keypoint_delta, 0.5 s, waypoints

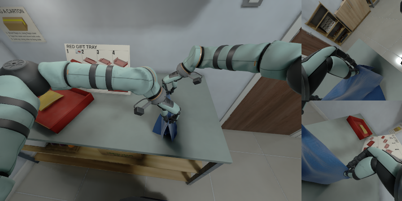R 75 384 411, 0 100 0, -99 0 14, 1, tips 12 27 105, 17 41 105, 2 40 106. L 63 383 249, -1 100 0, -99 -1 14, 0, tips 13 -30 104, 18 -43 104, 2 -40 106. Base. Head 8 36. Camera 1313, -2 73 68, 100 3 0

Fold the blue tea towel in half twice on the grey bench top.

R506469498495500503504500501t503523491i499486493m503493495 L507468498501501501501501501t502481493i499508496m502508496 B500500500 E498500
